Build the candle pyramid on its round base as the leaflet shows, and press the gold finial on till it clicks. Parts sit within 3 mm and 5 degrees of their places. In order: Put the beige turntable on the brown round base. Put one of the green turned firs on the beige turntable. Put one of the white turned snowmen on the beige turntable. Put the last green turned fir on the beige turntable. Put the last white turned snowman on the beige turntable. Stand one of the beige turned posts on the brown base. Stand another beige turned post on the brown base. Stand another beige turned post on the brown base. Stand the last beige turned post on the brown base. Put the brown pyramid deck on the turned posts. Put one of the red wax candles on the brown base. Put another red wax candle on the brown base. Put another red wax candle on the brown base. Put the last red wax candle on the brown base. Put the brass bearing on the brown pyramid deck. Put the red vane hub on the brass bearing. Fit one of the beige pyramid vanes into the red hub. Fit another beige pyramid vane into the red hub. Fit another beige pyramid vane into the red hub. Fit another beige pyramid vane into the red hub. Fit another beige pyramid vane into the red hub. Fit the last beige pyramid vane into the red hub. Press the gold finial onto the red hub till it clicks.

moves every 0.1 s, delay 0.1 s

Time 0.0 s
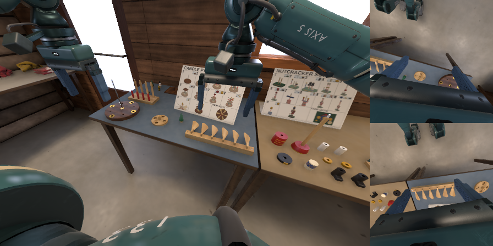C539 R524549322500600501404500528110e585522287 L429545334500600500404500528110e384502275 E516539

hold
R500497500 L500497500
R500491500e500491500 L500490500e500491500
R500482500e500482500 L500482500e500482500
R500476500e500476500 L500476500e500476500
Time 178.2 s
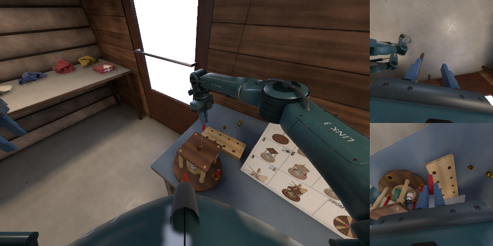C543 R516606363519597483569500572013e548543312 L381571305500600500455500589051e364539236 E500543

R449497466500494500500
R455499458500495500500
R467504454500496500500e502495501
R480510454499497500500e509497501
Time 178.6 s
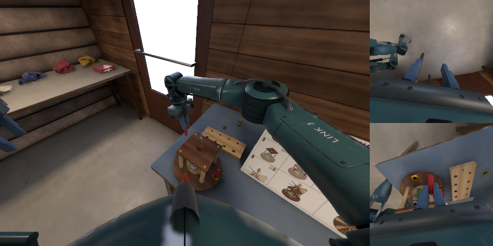C543 R496605348521597485563499578013e545541312 L381571305500600500455500589051e364540236 E500543

R496516463499498501500
R507518476499499501500
R509518488
R504515496
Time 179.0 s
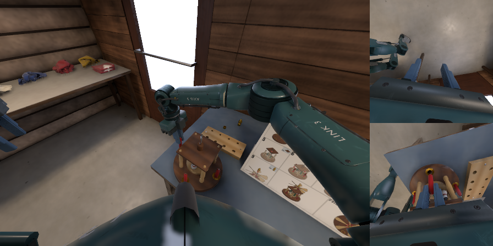C543 R494611335520597485561499579013e550543313 L381570305500600500455500589051e364539236 E500543

R501509500
R500504501
hold
hold
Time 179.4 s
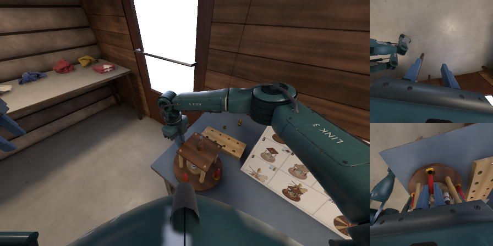C543 R495615335520597485561500579013e550544313 L381570306500600500455500589051e364539236 E500543

R500503500
R499505501
R499507501
R500507501
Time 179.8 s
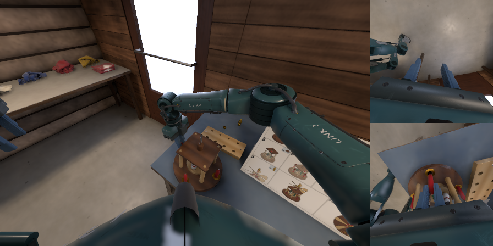C543 R495616335520597485561500579013e550545313 L381570305500600500455500589051e364539236 E500543

R500506501
R500504500
R500504500
R500504500
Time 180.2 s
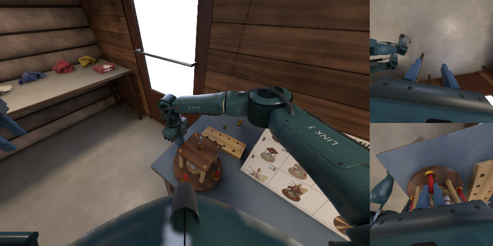C543 R495619335520597485561500579013e549547312 L381570305500600500455500589051e364539236 E500543

R500506500
R500508500
R500509500
R500507500
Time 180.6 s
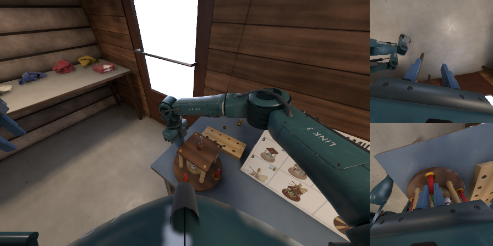C543 R495621335520597485561500579013e549548312 L381570305500600500455500589051e364539236 E500543

R500504500
hold
hold
R500501500500500500514
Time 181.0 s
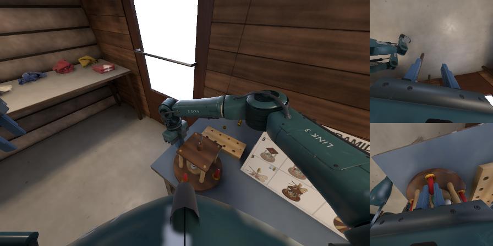C543 R495622335520597485561500579013e549549312 L381570306500600500455500589051e364539236 E500543

R500501500500500500511
hold
hold
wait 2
R498490502
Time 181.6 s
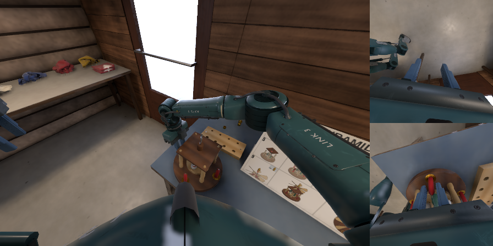C543 R495623335520597485561500579024e549549312 L381570305500600500455500589051e364539236 E500543

R496480504501500500514
R496473507501502501500
R499473512501505502500
R509480524502510503500
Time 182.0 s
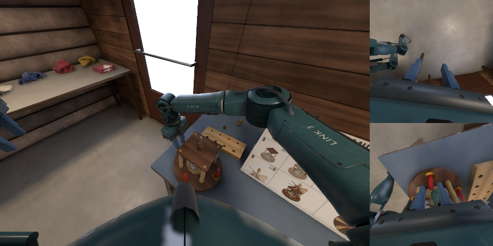C543 R493614337519597485562500578038e549544313 L381570306500600500455500589051e364539236 E500543

R517490533504515504500
R523498538506520505500
R524503537507522506500
R526506536509524506500
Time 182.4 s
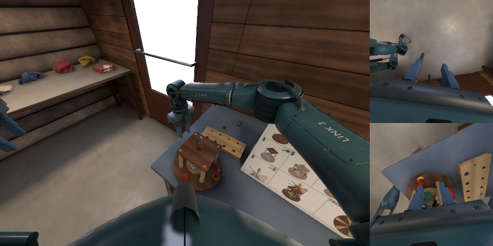C543 R501610351510599488579500561038e556543313 L381570305500600500455500589051e364539236 E500543

R527507533510526505500
R528507530511527504500
R529507527511527503500
R533506525511527503500
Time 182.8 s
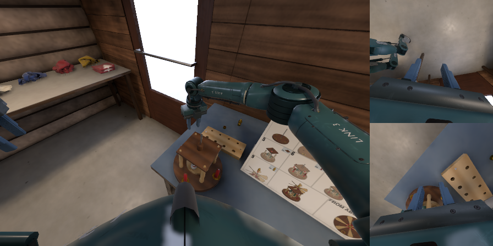C543 R512613365500600501596500527038e566544312 L381570305500600500455500589051e364539236 E500543

R535506521511526502500
R537506518512527500500
R539506515512527499500
R542506512511526498500
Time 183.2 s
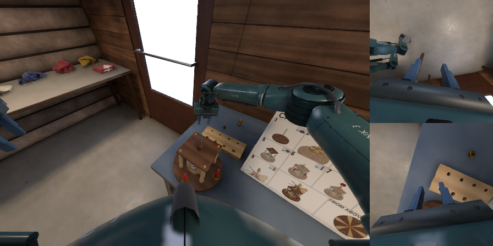C543 R527616373502598517599501487038e577544310 L381570305500600500455500589051e364539236 E500543

R544507511510525497500
R545509510509524496500
R544512510508522496500
R540517510506517496500e505505498
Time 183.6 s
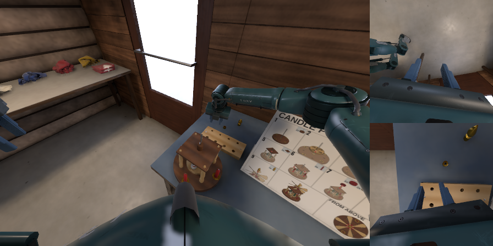C543 R546619378514595528588501453038e585544307 L381570305500600500455500589051e364539236 E500543

R533521511505513497500
R519520509503507498500
R509517506501503499500
R503510503
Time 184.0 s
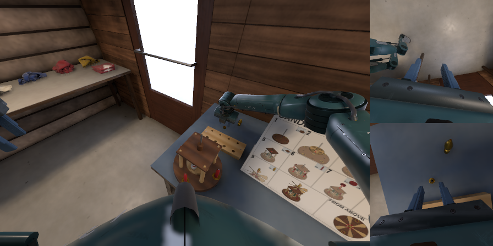C543 R557627382522592531580501439038e583549307 L381570305500600500455500589051e364539236 E500543

hold
hold
hold
R501504501
R501508502
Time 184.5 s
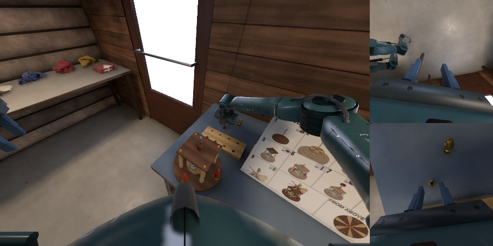C543 R558629383522592531579501439038e583550308 L381570305500600500455500589051e364539236 E500543

R501511503
R502511503500500501500
R503511503
R503511503
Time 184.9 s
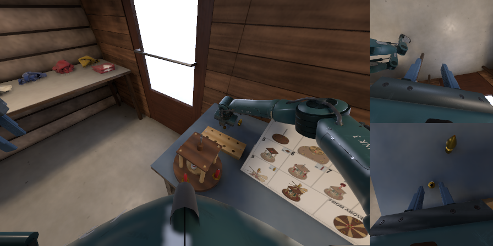C543 R559634384522593531579502439038e581553308 L381570305500600500455500589051e364539236 E500543

hold
R500502501
R500500500
R500500500500500500477
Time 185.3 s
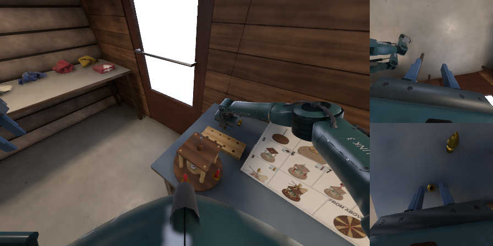C543 R559636385522593531579502439038e580554308 L381570305500600500455500589051e364539236 E500543

hold
hold
hold
hold
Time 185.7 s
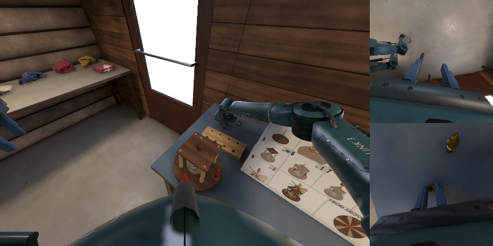C543 R559636385522593531579502439018e580554308 L381570305500600500455500589051e364539236 E500543

hold
R500500500500500500496
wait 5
R500493500500499500504
R499484499
R495473494500495500500
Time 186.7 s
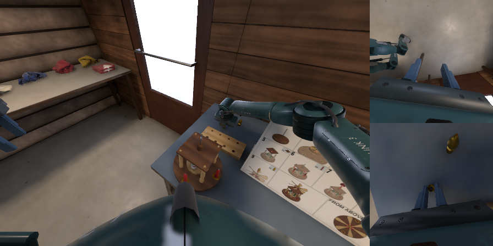C543 R559633385521593531580502440018e582552308 L381570305500600500455500589051e364539236 E500543

R490466487500490500500
R484462480499484500500
R480463474499479500500
R478465471499476500500
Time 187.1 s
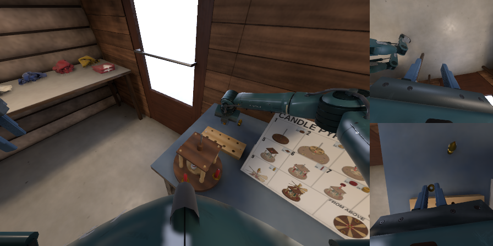C543 R553618377514593535591502458018e592542304 L381570305500600500455500589051e364539236 E500543

R477468470499474500500e520477488
R477470471499472500500
R477471471499471500500
R477472471499470500500
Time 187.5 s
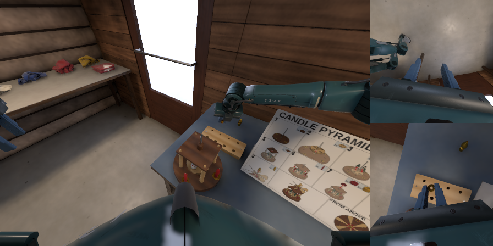C543 R543604364500593538600501497018e600533299 L381570305500600500455500589051e364539236 E500543

R478473472500470500500
R478472472500470500500
R478472471499470500500
R477471470499470500500e507487492
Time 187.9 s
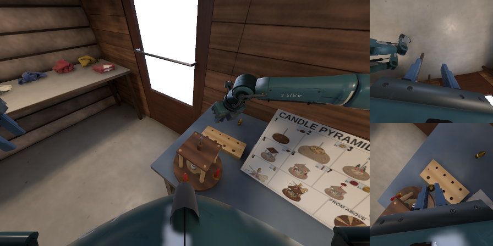C543 R534592352485593534592500540018e605528294 L381570306500600500455500589051e364539236 E500543

R478472470500471500500e505487493
R478471469500472500500
R478471468499472500500
R476470467500474500500
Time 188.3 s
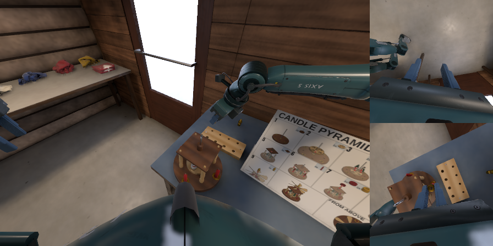C543 R525581338473593526568500574018e607524291 L381570305500600500455500589051e364539236 E500543

R475470466500476500500
R476474466500480500500
R479481469499484501500
R485496477499489501500
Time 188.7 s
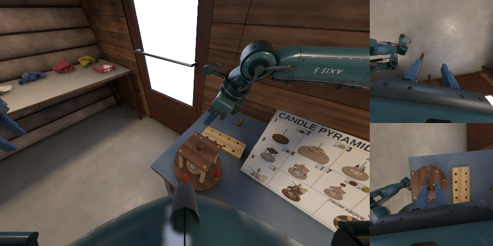C543 R515570324467593517543499590018e605520292 L381570305500600500455500589051e364539236 E500543

R491509486500494500500
R496515494500498500500e498502502
R498514498
R500509500
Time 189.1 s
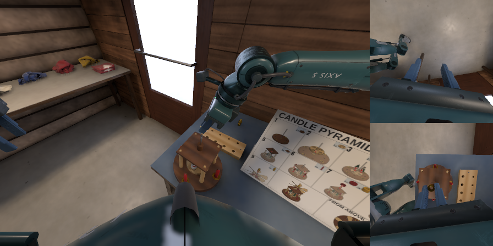C543 R513574320466593515538499593018e604521293 L381570305500600500455500589051e364539236 E500543

hold
R501500500500500500500
hold
R500500500
R500502501
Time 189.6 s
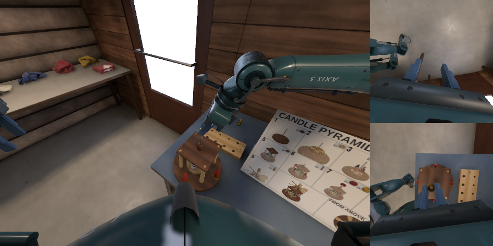C543 R513575320466593515538500593018e604521293 L381570306500600500455500589051e364539236 E500543

R500505501500500501500
R500506500500500502500
R500506500
R500505500500500501500
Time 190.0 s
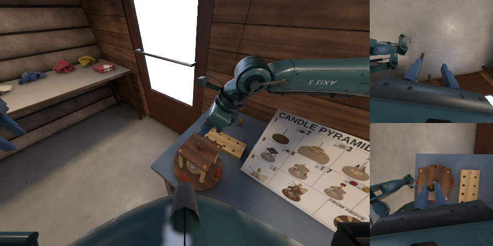C543 R513578321464592515538500593018e605523293 L381570305500600500455500589051e364539236 E500543

R500504500
R500504500
R500505500
R500511500
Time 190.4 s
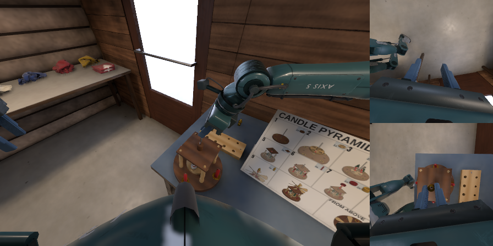C543 R513580321464592515538500593018e605524293 L381570305500600500455500589051e364539236 E500543

R500516500
R500520500
R500520500
R500518500
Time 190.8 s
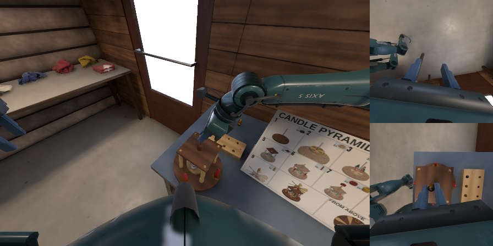C543 R513587321464592514538501593018e605528294 L381570305500600500455500589051e364539236 E500543

R500515500
R500512500
R500508500
R500504500
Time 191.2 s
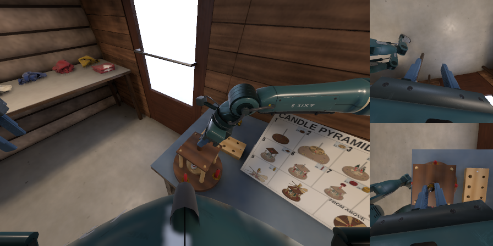C543 R513592321463592515538500593018e605530295 L381570305500600500455500589051e364539236 E500543

hold
hold
hold
R500500500500500500515
R500500500500500500513
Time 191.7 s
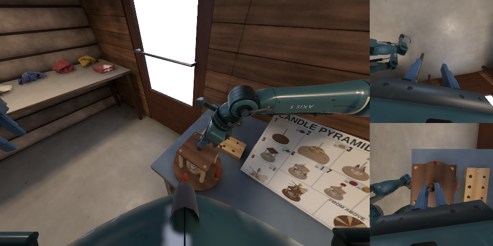C543 R513593321463592515538500593019e605530295 L381570305500600500455500589051e364539236 E500543

hold
hold
hold
hold
R504492499e503493496
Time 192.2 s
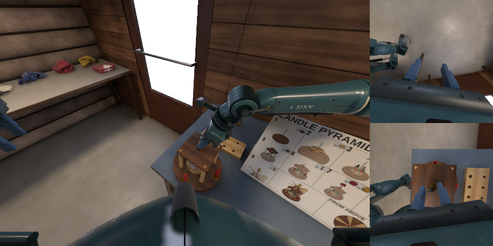C543 R513593321463592515538500593031e605530295 L381570305500600500455500589051e364539236 E500543

R509483497500500500505
R520480496
R530483494
R537490494
